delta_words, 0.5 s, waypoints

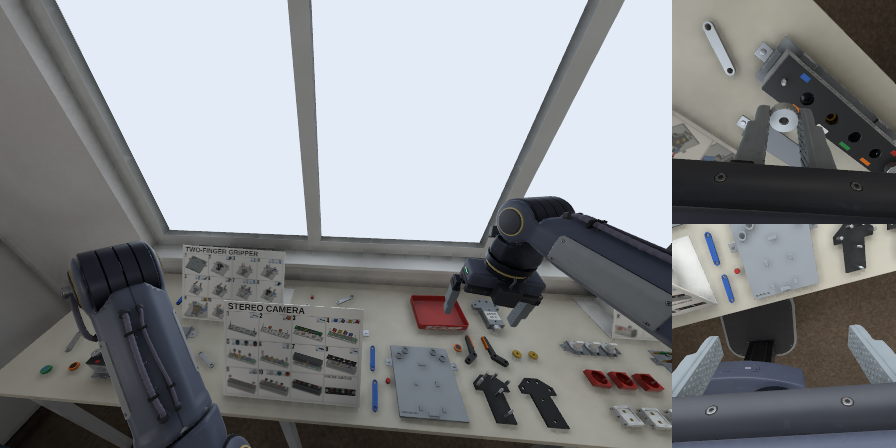R 293 401 280, 0 100 0, 97 0 -24, 110. L -552 658 362, 0 100 -1, -86 0 -51, 24. Base. Camera 830, 0 55 83, 100 0 0

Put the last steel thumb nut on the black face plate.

R right 0 L left 4 down 18 near 4 ccw 7 close 24 B500500500
